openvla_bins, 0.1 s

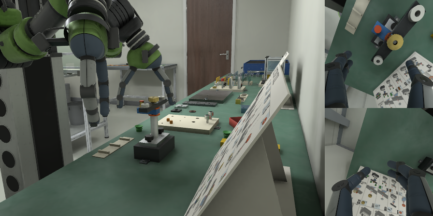R -110 6 435, 3 97 23, -12 -22 97, 38, tips 0 -28 145, 12 27 147, -12 27 147. L -45 -20 711, 2 98 19, 99 -4 11, 123, tips 0 72 146, 12 -68 148, -12 -68 148. Base. Camera 313, -3 -97 -23

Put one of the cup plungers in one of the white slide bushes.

128 128 128 128 128 128 77 128 128 128 128 128 128 128 128 128 128 128 128 128 128 128 255 128 128 128 128 128 128 128 128 128 128 128 128
